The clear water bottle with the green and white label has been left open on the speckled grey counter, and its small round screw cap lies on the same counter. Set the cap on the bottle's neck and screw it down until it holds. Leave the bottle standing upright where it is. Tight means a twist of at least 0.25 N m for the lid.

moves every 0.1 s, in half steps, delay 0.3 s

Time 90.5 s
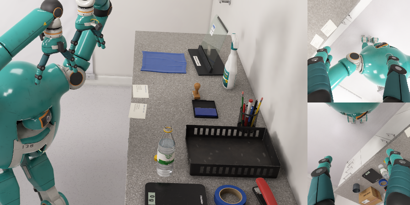C532 R427690590500600500570500572126t500425646i512574647m488574647e379668547 L447690642500600500430500428126t500575645i512426647m488426647e455669706

hold
R499492502 L499494502
R495476505499500498500e494476508 L495478505499500498500e491478506
R493458506497500497500e487456512 L493460506498500499500e485456512
R491446506e486446516 L493448504498500499500e477444514
R495448505e490452517 L495448505498500499500e474444511
R499448502500500500500e487452520 L497448503e472444512
R500458500e486456518 L500458500e478446510
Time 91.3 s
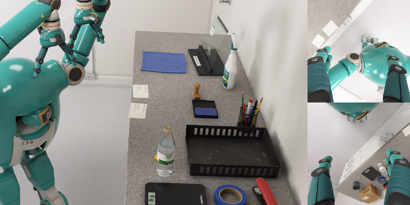C532 R426683592502600499570500572126t500425646i512574647m488574647e377663549 L446683643501600499430500429126t500575645i512426647m488426647e453665707

R501464498e484462519 L501464498e487450506
R505472495e483464521 L505468495502500499500e492454500
R511488489502500501500e484474519 L510484491503500503500e495462497
R513504486503500503500 L513502488503500503500e504484493
R510508491 L510506491
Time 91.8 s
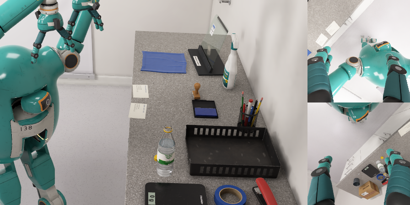C532 R425670592502600498570500572126t500425646i512574647m488574647e373651554 L446670643502600498430500428126t500575645i512426647m488426647e447650710

hold
hold
R493494506
R495498503500500500500 L495498503500500500500 E500514
L500500500
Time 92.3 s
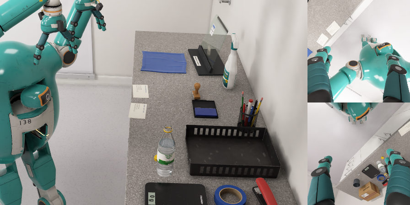C532 R428671590500600500570500572126t500425646i512574647m488574647e372649556 L448670641500600500430500428126t500575645i512426647m488426647e447645708

hold
hold
hold
hold
R502504499 L501504498
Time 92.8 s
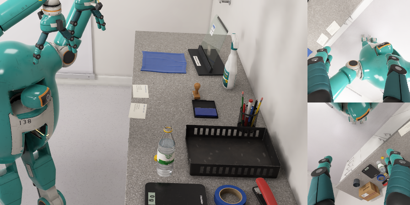C532 R428671590500600500570500572126t500425646i512574647m488574647e372648556 L448670641500600500430500428126t500575645i512426647m488426647e447645708

R508520492502500501500e512518484 L508518492503500503500e512514491
R511540489503500503500e525538469 L511536489e527534485
R510556489503500503500e530554459 L510552491503500503500e540554485
R500550500e520548468 L500550500500500500500e534560497
R492542508e513542478 L494544508e527558501
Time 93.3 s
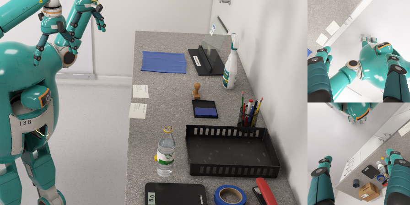C532 R429674589499600501570500572126t500425646i512574647m488574647e372649555 L448673641498600502430500429126t500575645i512426647m488426647e447646708

R490534511e509536487 L490538509498500499500e520554499
R493530506498500499500e506534492 L491534506498500499500e514552498
R495528503e503532497 L495530505499500498500e500546500
R493520506498500499500e502530501 L495522505499500498500e489542499
R492504508497500497500e500514506 L491506506498500499500e486524502
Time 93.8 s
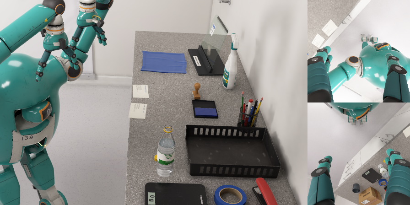C532 R429687589498600502570500572126t500425646i512574647m488574647e378663547 L449686641498600501430500428126t500575645i512426647m488426647e457661706

L493498506
R499498502
hold
hold
hold
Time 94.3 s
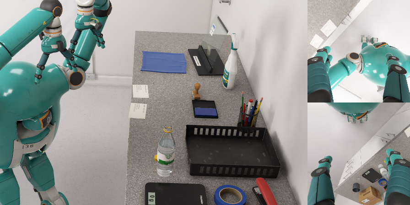C532 R427690591500600499570500572126t500425646i512574647m488574647e379668547 L447689642500600499430500428126t500575645i512426647m488426647e455669706

L502500499
L504500501498496501500
L511498503496492501500
L518496506494488502500
L522496506492484502500e504510515
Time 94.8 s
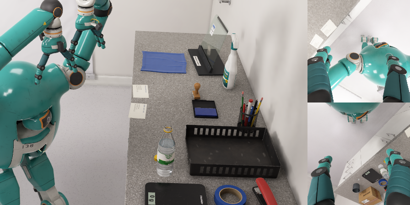C532 R427690590500600500570500572126t500425646i512574647m488574647e379668547 L448690642500600500430499428126t500575645i512426647m488426647e455669706

L527496509491478505500e505514519
L534496510488474507500e510518522
L540496512486472508500e513520526
L545496515486468510500e515522527
L550498516487466512500e517526526
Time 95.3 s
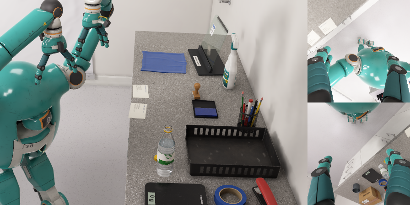C532 R427690590500600500570500572126t500425646i512574647m488574647e379668547 L453689644497600492443492418126t500575645i512426647m488426647e457672709

L554502517485464514500e522532527
L560506515484460517500e524536527
L564510516484458519500e528538526
L566514515487458522500e530540521
L569520511488458526500e534542518
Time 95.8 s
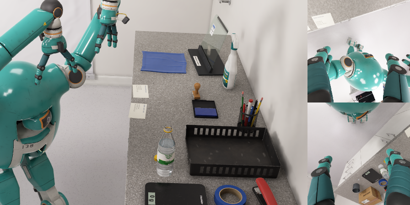C532 R427690590500600500570500572126t500425646i512574647m488574647e379668547 L467688647490597476473474407126t500575645i512426647m488426647e461679717

L572526506491458527500e537544513
L573532501493458529500e539546508
L571540496496458532500e542548501
R500500500 L569546486499460533500e542548495
L567550478501462533500e544546488
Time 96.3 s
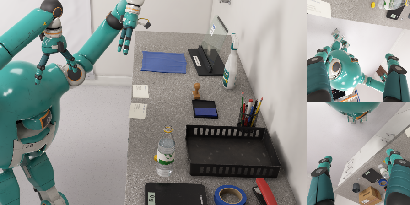C532 R427690590500600500570500572126t500425646i512574647m488574647e379668547 L485693650481589459519463409126t500575645i512426647m488426647e470691722

L560554469505464534500e545542482
L554556461509464533500e545538474
L549560452513466532500e545534465
L543562445515468531500e545532459
L537560438518470528500e541522454
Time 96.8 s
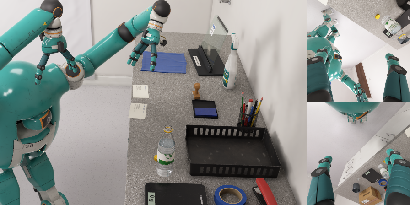C532 R427690591500600500570500572126t500425646i512574647m488574647e379668547 L503706644470582451560476424126t500575645i512426647m488426647e483703720

L528560433523472525500e537516447
L519556431525472522500e533508444
L514556430527472518500e530506442
L511552431528472513500e526498441
L505548434529474509500e519490441
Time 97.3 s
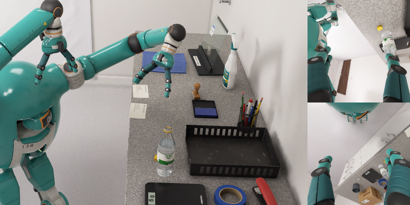C532 R427690590500600500570500572126t500425646i512574647m488574647e379668547 L513723628461581455582508444126t500575645i512426647m488426647e494711708

L502546437530476504500e515486440
L503540441529474501500e511480441
L503534448528474497500e506476445
L502530454528476495500e502474446
L504524462527476491500e497472449
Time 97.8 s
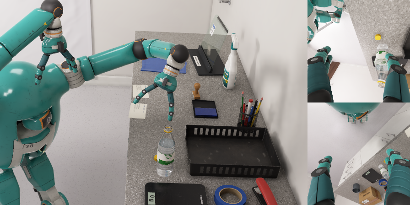C532 R427690590500600500570500572126t500425646i512574647m488574647e379668547 L515736610463587469591528471126t500575645i512426647m488426647e501710692

L505520465524476488500e494470454
L507514471521476486500e491470459
L508506477519478485500e488468464
L509508481519478485500e489472466
L512500484514480484500e488472470
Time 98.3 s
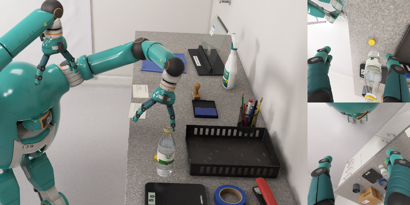C532 R427690590500600500570500572126t500425646i512574647m488574647e379669547 L516743599475595484597525500126t500575645i512426647m488426647e501703677

L513498488512482484500e487472474
L511500493511486487500e488480478
L510494491507488488500e487478483
L509498495507488488500e490484486
L507494496506490490500e491486490
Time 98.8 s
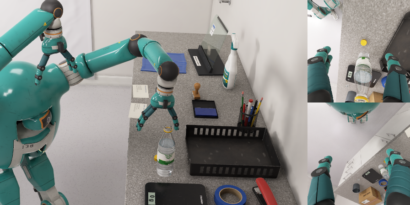C532 R427690590500600500570500572126t500425646i512574647m488574647e379669547 L520744595491599495597510521126t500575645i512426647m488426647e498695668

L506496498502494493500e494490493
L504498499501496496500
hold
hold
R512510493508508500500 L500506500t500498500i500502500m500502500
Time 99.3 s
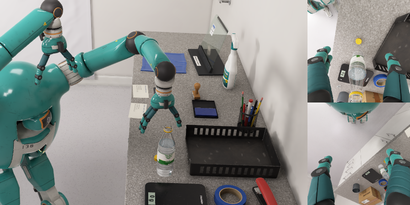C532 R427690590500600500570500572126t500425646i512574647m488574647e379669547 L522743594500600499595500530126t500575645i512426647m488426647e496690664

R529522484516516500500 L500514500t500490500i500510500m500510500
R546536471526526497500 L502524499t500488500i500512500m500512500
R563548465534536497500 L502530501t500489500i500511500m500511500
R574560458541542497500e501554442 L502538501t500492500i500511500m500511500
R583568453547546496500e496560439 L502542499t500494500i500511500m500511500
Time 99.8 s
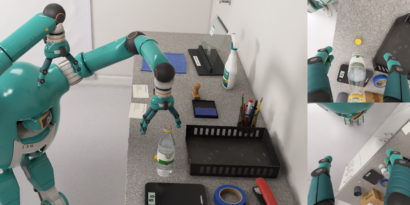C532 R432693589501600508575494566126t500425646i512574647m488574647e380671545 L522745594500600500595500530119t500569646i512432647m488432647e496691664

R587572452548550495500 L500544500t500495500i500511500m500511500
R589572454548550495500 L500544500t500494500i500511500m500511500
R587570454548550495500 L502542499500500500500t500493500i500511500m500511500
R586572456548550495500e492576453 L501544502t500492500i500511500m500511500
R586572456550552495500e493576458 L500544500t500492500i500510500m500510500
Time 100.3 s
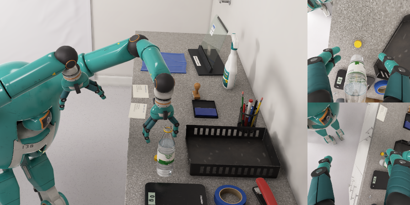C532 R453711578515588545594474521126t500425646i512574647m488574647e380686529 L523756594500600500595500530091t500557646i512449647m488449647e498694665

R587572460550552495500e492578463 L500544500t500491500i500505500m500505500
R589578460550552495500e496584470 L501548502t500491500i500504500m500504500
R585572463548550493500e500584477 L502540501t500491500
R582570468546548494500e506594484 L500536500t500499499i500504499m500504499
R576570474542546495500e512592493 L500536500t500492498i500509498m500509498
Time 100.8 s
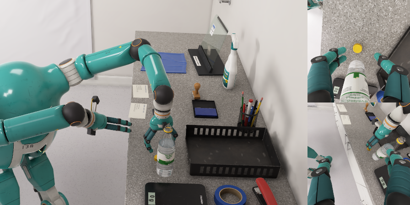C532 R478730567544561566589475463126t500425646i512574647m488574647e380708518 L523768594500600500595500530066t500545646i512462647m488462647e500698665

R567560480538540496500e513574501 L502524499t500498500i500502500m500502500
R557550489532532496500e514558505 L500516500t500490499i500504500m500504500
R545542496522522496500 L498514501t500500501i500495501m500495501
R531528500512514497500 L500506500
R521516503
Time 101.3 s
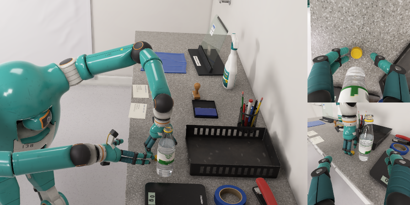C532 R499747559573533560565495424126t500425646i512574647m488574647e382730514 L523777595500600500595500530051t500537645i512468646m488468646e501701664

R511512503 Lt500502500
R505504503500500500500 L500502500
hold
hold
hold
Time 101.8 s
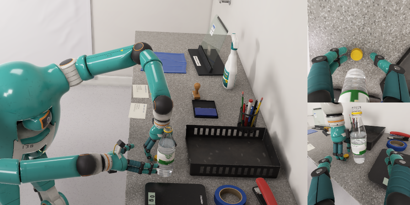C532 R506753559578527556558500419126t500425646i512574647m488574647e386738516 L523778595500600500595500530055t500537646i512464647m488464647e501702664

Rt500508500i500492500m500492500 Lt500495500i500505500m500505500
Rt500512500i500488500m500488500
Rt500511500i500489500m500489500 Lt500495500i500505500m500505500
Rt500505501i500497501m500497501 Lt500495500i500505500m500505500
Rt500498500i500499500m500499500 Lt500495500i500505500m500505500
Rt500499499i500499499m500499499 Lt500495500i500505500m500505500
Rt500501499i500498499m500498499 Lt500495500i500505500m500505500
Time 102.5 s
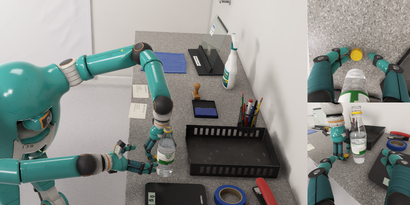C532 R506753559578527556558501419110t500436646i512563647m488563647e386738517 L523779595500600500595500530047t500533646i512468647m488468647e501702664

Rt500507501i500496501m500496501 Lt500494500i500505500m500505500
Rt500518502i500487502m500487502 Lt500495500i500505500m500505500
Rt500501500i500501500m500501500 Lt500494500i500505500m500505500
Lt500495500i500505500m500505500
Rt500491498 Lt500499500i500505500m500501500
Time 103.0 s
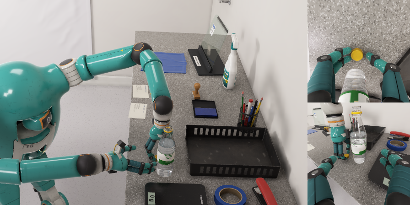C532 R506753559578527556558501419106t500437646i512560647m488560647e386738517 L523779595500600500595500530033t500525646i512475647m488475647e501702664

Ri500503499m500503499 Lt500495498i500504499m500504499
Lt500484494i500511496m500512496
L500494500t500475489i500517493m500519493
L500486500t500473487i500519492m500521492
L499466498i500519492m500522491
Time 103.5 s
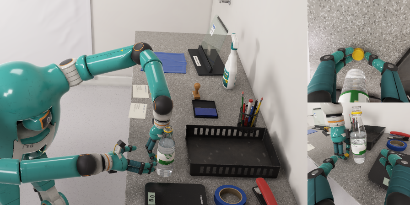C532 R506753559578527556558501419105t500438646i512561647m488561647e386738517 L523778595500600500595500530025t500522646i512480647m488479647e501702664

L499444498t500475488
L501420498500492500500m500523491
L501398496499480498500e482458501
L501382496498456499500e476450496
L500370494498426499500
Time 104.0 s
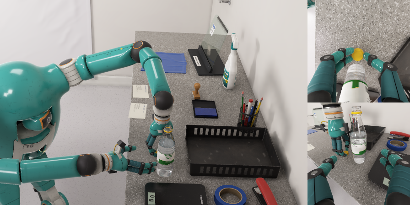C532 R506753559578527556558501419106t500438645i512561647m488561647e386738517 L523771594500600500595500530021t500519645i512481646m488479647e500700664

L502372493498406501500
R500498500 L503368489496400499500
L504386476498404501500
L509410456498412501500
R507502502 L513440441499424502500
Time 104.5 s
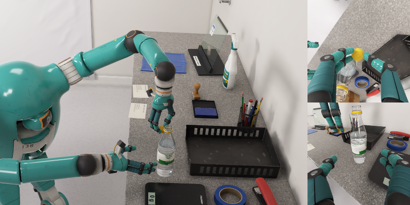C532 R506753559578527556558501419106t500438645i512561647m488561647e386738517 L524739593502600498568500574021t500519645i512481646m488479647e494687663

R525508516 L514478436501436502500
R549516535 L512508443500452500500
R569524550 L510518460499472498500
R577526554 L507514480
R564522547 L504508491500498500500
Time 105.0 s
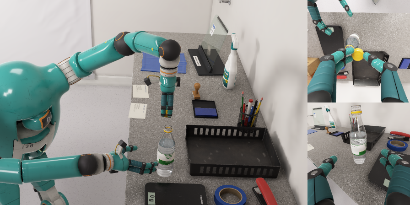C532 R508754560578527556558501419106t500438645i512561647m488561647e388738518 L526718581502600498497502600021t500519645i512481646m488479647e485684641

R546516533e543504544 L501504496
R528510519 L499502496
R515506510
hold
hold
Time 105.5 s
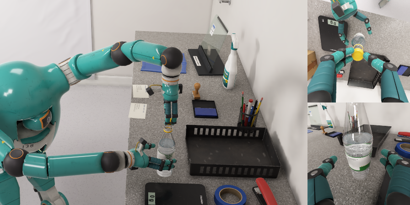C532 R525760572578527556558501419106t500438645i512561647m488561647e405743533 L527721575502600498484502599021t500519645i512482646m488479647e483688632

hold
hold
R499500498t500503500i500499500m500499500 L501506502
Rt500513500i500490500m500490500 L501512502502500501500
R499500498t500514500i500488500m500488500 L501516502503500503500
